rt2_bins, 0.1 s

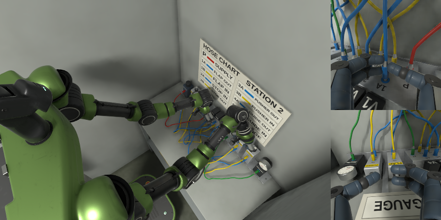R 685 -188 230, 9 0 -100, 0 100 0, 18, tips 0 -18 130, 12 16 131, -12 17 131. L 688 71 87, 3 -44 -90, 7 90 -44, 5, tips 0 11 127, 12 -11 130, -12 -11 130. Base. Camera 212 -380 1277, 22 48 -85, 83 -54 -10

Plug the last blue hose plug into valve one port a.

0 128 128 128 128 128 128 220 128 128 128 128 128 128 128 128 128 129 128 128 128 129 128 255 128 128 128 128 128 128 128 128 128 128 128 128
